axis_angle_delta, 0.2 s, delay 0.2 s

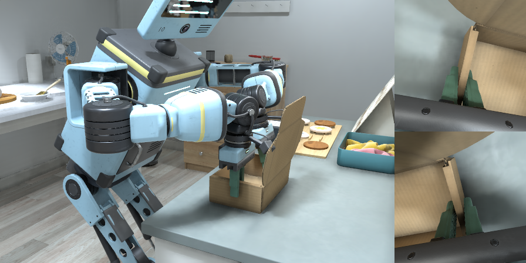R 473 -246 47, 0 2 -100, -6 -100 -2, 13. L 490 -28 39, 29 -2 -96, -6 -100 0, 9. Base. Camera 780 -1100 447, -42 87 -27, 90 44 1

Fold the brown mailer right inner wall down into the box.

right position: 0.1 -0.2 -0.3; rotation: -0.99 0.09 0.11 1.4; gripper: 0.8
left position: 0.0 0.1 -0.4; rotation: -0.70 -0.53 -0.47 0.1; gripper: 0.0
base: 0.0 0.0 0.0
